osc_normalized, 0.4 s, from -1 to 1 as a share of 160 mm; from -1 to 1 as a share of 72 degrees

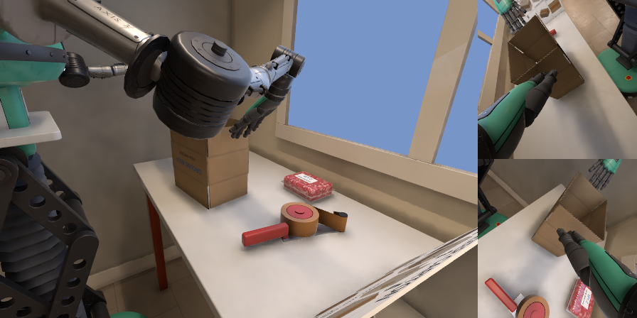R 486 -200 246, 0 -17 -99, 3 98 -17, 29, tips 56 104 74, 26 143 97, 5 153 102, -17 142 102, -40 123 85. L 482 323 246, -1 17 -99, -4 99 17, 30, tips 55 -104 74, 27 -143 97, 4 -153 102, -18 -143 100, -40 -123 85. Base. Camera 39 -647 435, 61 72 -34, 77 -64 1

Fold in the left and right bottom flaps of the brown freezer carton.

[-0.034, 0.175, 0.008, -0.006, 0.002, 0.000, 0.40, 0.000, 0.000, 0.000, 0.000, 0.000, 0.000, 0.000, 0.000, 0.000, 0.000, 0.000, 0.000, 0.000, 0.000, 0.000, 0.024, -0.212, -0.015, 0.003, -0.008, -0.007, 0.39, 0.000, 0.000, 0.000, 0.000, 0.000, 0.000, 0.000, 0.000, 0.000, 0.000, 0.000, 0.000, 0.000, 0.000, 0.000, 0.000, 0.000, 0.000]
